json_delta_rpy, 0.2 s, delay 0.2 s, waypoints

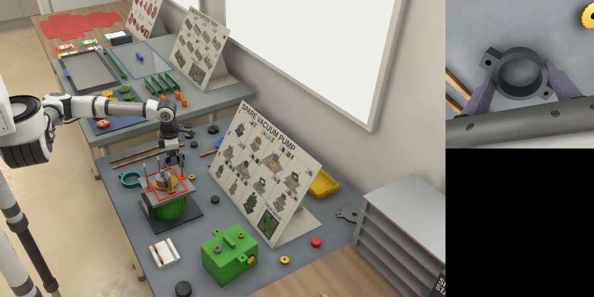R 678 185 24, 0 0 -100, -27 -96 0, 76. Base. Camera 314 -945 953, 36 71 -60, 88 -48 -3

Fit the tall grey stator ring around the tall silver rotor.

{"arm": {"position": {"x": -0.3, "y": -0.2, "z": 0.8}, "rotation": {"roll": 0.1, "pitch": -0.1, "yaw": -0.3}, "grip": 0.60}, "base": {"forward": 0.5, "left": 0.0, "turn_left": 0.0}}
